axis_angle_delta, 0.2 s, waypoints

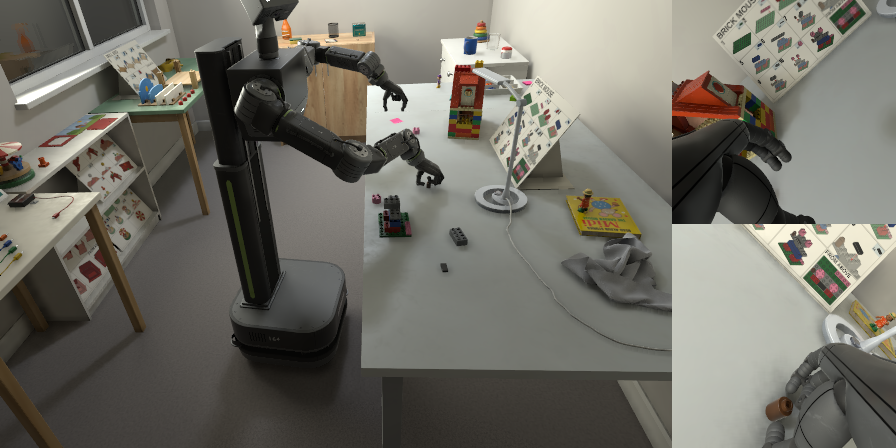R 556 64 747, 0 0 -100, 99 13 0, 18, tips 14 18 90, 14 61 91, 6 37 63, -8 34 56, -18 33 50. L 402 402 907, 0 0 -100, -98 -18 0, 52, tips 13 -7 104, 20 -71 105, 6 -72 105, -8 -34 55, -18 -33 50. Base. Camera 554 -1363 1527, -20 81 -55, 98 20 -6

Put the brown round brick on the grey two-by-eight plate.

right position: -0.1 -0.1 0.0; gripper: 1.8; thumb: 0.0 0.0 0.0; middle: 0.0 0.0 0.0; ring: 0.0 0.0 0.0; little: 0.0 0.0 0.0
left position: 0.0 0.0 0.0; gripper: 5.2; thumb: 0.0 0.0 0.0; index: 0.0 -0.1 0.0; ring: 0.0 0.0 0.0; little: 0.0 0.0 0.0
base: 0.0 0.0 0.0
